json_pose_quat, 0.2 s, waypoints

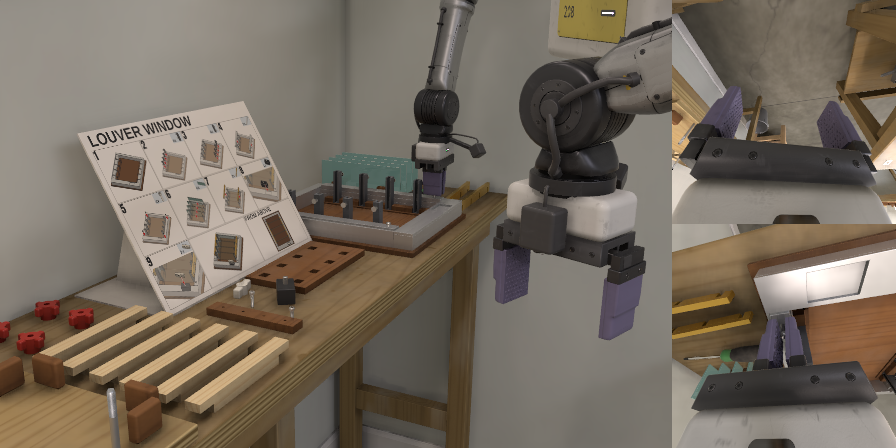R 157 -556 65, 0 0 -100, 55 83 0, 8. L 267 403 198, 0 0 -100, -58 82 0, 94. Base. Camera 527 1003 453, -10 -95 -28, -99 10 0
{"right": {"position": [0.157, -0.556, 0.065], "rotation": [0.001, -0.290, -0.957, 0.000], "gripper": 0.008}, "left": {"position": [0.267, 0.403, 0.198], "rotation": [0.000, 0.303, -0.953, 0.000], "gripper": 0.094}, "base": [0.000, 0.000, 0.000]}

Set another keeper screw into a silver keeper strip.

{"right": {"position": [0.157, -0.556, 0.063], "gripper": 0.005}}
